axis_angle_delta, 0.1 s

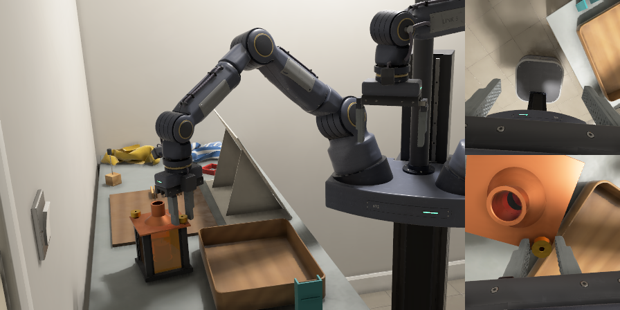R 515 -471 146, -1 -1 -100, -93 36 0, 33. L 446 2 354, 0 0 -100, 0 -100 0, 110. Base. Camera 1642 215 700, -86 -41 -30, -42 91 -6

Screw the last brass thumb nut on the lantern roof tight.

right position: 0.1 0.0 0.0; rotation: 0.01 0.02 1.00 28.0; gripper: 2.6
left position: 0.0 0.0 0.0; rotation: 0.56 -0.82 0.05 0.1
base: 0.0 0.0 0.0
